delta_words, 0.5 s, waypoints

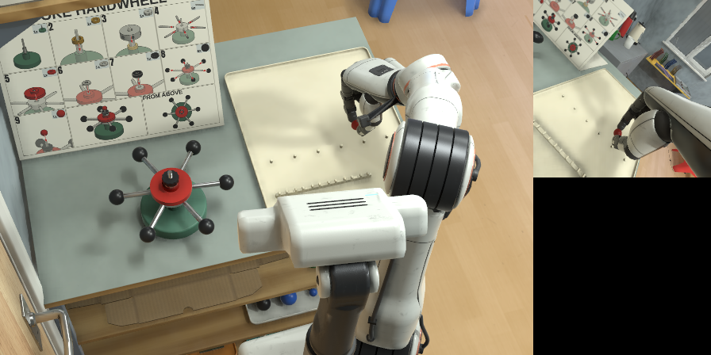R 226 1356 1020, 0 100 2, -48 -1 88, 3, tips 22 49 176, 22 84 178, 9 62 92, -14 58 81, -31 58 73. Base. Camera 2333, 3 84 54, 100 -3 0

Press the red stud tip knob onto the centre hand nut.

R left 125 up 52 near 55 tipaway 1 ccw 19 tipleft 1 close 3t501510497i501491497m500502497r499502498l500500499 B500500500
